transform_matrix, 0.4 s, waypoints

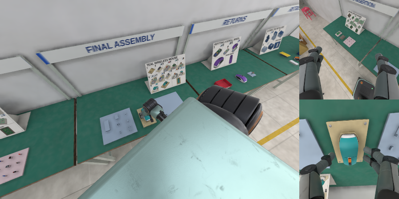R 378 -269 77, 23 -8 -97, 34 94 1, 69, tips 0 -43 145, 12 43 146, -12 43 146. L 305 377 700, 63 38 -68, 39 -91 -13, 126, tips 0 75 145, 12 -74 147, -12 -74 147. Base. Head -42 56. Camera 104 -47 814, 42 -38 -83, -67 -74 0
right matrix: -0.913 0.336 0.232 0.378 0.327 0.942 -0.075 -0.269 -0.243 0.007 -0.970 0.077; gripper: 0.069; thumb: 0.000 -0.043 0.145; index: 0.012 0.043 0.146; middle: -0.012 0.043 0.146
left matrix: 0.666 0.394 0.633 0.305 0.181 -0.909 0.375 0.377 0.724 -0.135 -0.677 0.700; gripper: 0.126; thumb: 0.000 0.075 0.145; index: 0.012 -0.074 0.147; middle: -0.012 -0.074 0.147
base: 0.000 0.000 0.000
head: -0.733 0.976

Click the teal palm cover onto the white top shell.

right matrix: -0.913 0.336 0.230 0.360 0.327 0.942 -0.076 -0.278 -0.242 0.006 -0.970 0.132; gripper: 0.070; thumb: 0.000 -0.044 0.145
left matrix: 0.666 0.394 0.633 0.305 0.182 -0.909 0.375 0.377 0.723 -0.135 -0.677 0.700
